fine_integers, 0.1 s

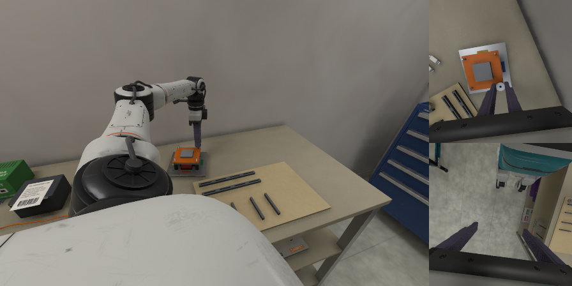R 371 -104 1206, 0 0 -100, 0 100 0, 128. L 270 766 944, 0 0 -100, 37 93 -1, 23. Base. Head 70 33. Camera 101 84 1393, 29 79 -54, 94 -34 0
37114,-10384,120550,13,31404,29,12800,26985,76645,94414,-5877,-30831,71,2328,0,0,0,12203,5745

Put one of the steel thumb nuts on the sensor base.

37122,-10387,120549,14,31406,29,12800,27011,76579,94263,-5889,-30855,61,6,-1,0,0,12191,5745
